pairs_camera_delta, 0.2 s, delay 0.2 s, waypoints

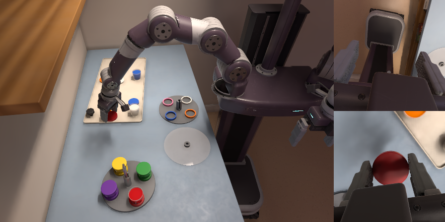R -256 13 979, -22 59 78, 47 -63 62, 58. L 428 88 655, 0 70 72, -100 0 0, 94. Base. Camera 853, 0 -70 -72

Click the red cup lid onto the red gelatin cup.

R: position x=+40 y=+53 z=-85 rotation rx=-0.4 ry=+0.1 rz=-0.8 grip=-14 | L: position x=+0 y=+0 z=+0 rotation rx=+0.0 ry=-0.1 rz=+0.1 | base forward=+1 left=+0 turn_left=+0.0
